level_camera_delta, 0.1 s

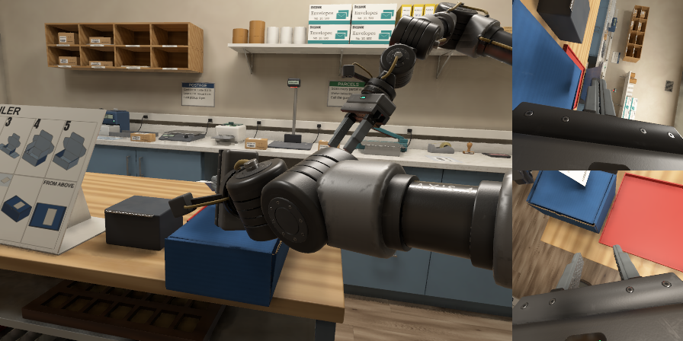R 188 88 740, -55 81 -20, -34 0 94, 50. L -58 141 569, -35 15 92, 2 -99 17, 0. Base. Camera 298, 1 20 98, 100 -4 0

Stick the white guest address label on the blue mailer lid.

R503498499500500500500 L502497500500500500501
